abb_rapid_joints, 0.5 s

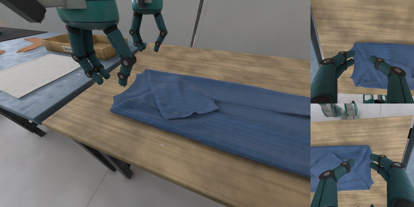R joints 93 -1 -69 75 79 -94 1, 332 192 108, 1 0 -100, -3 100 -1, 35, tips 0 -27 146, 12 26 147, -12 25 147. L joints 77 47 -59 77 -99 93 -44, 547 201 110, 1 0 -100, 4 -100 0, 36, tips 0 27 146, 12 -25 147, -12 -26 147. Torso joints 486. Base. Head 22 45. Camera 184 30 225, 66 27 -71, 37 -93 0
T_ROB_R: MoveAbsJ [93.1,-1.5,-68.9,74.9,78.9,-93.8,1.2], vmax, fine, tool0;
T_ROB_R: g_MoveTo 34.9;
T_ROB_R: Set_thumb [0.0,-26.5,145.6];
T_ROB_R: Set_index [11.5,25.7,146.8];
T_ROB_R: Set_middle [-11.5,25.3,146.6];
T_ROB_L: MoveAbsJ [77.0,46.9,-59.2,76.6,-99.4,93.2,-44.3], vmax, fine, tool0;
T_ROB_L: g_MoveTo 35.7;
T_ROB_L: Set_thumb [0.0,27.1,145.6];
T_ROB_L: Set_index [11.5,-25.3,146.8];
T_ROB_L: Set_middle [-11.5,-26.1,146.8];
Set_torso [486.3];
Set_base [0.0,0.0,0.0];
Set_head [22.0,45.0];

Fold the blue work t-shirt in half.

T_ROB_R: MoveAbsJ [89.6,-2.8,-71.7,72.7,76.2,-90.3,-0.7], vmax, fine, tool0;
T_ROB_R: g_MoveTo 34.8;
T_ROB_R: Set_thumb [0.0,-26.3,145.5];
T_ROB_R: Set_index [11.5,25.6,146.9];
T_ROB_R: Set_middle [-11.5,25.8,146.8];
T_ROB_L: MoveAbsJ [73.8,46.3,-60.7,76.9,-101.5,89.6,-44.2], vmax, fine, tool0;
T_ROB_L: g_MoveTo 36.0;
T_ROB_L: Set_thumb [0.0,27.2,145.6];
T_ROB_L: Set_index [11.5,-25.6,146.9];
T_ROB_L: Set_middle [-11.5,-25.8,146.7];
Set_base [-0.1,0.2,0.0];
